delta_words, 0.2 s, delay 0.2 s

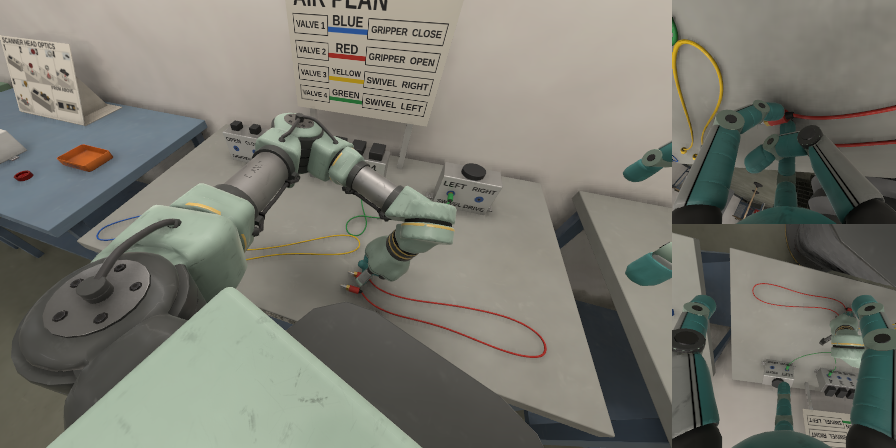R 298 154 121, 0 100 0, -80 0 60, 142, tips 0 -82 147, 71 41 147, -71 41 147. L 70 523 286, -33 94 12, 89 35 -31, 18, tips 0 -28 101, 12 -2 144, -11 -1 144. Base. Head 36 49. Camera 538, 0 76 65, 100 0 0

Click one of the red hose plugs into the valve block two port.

R right 0 L up 11 away 1 close 15t500500499i481501490m520501489 B500500500
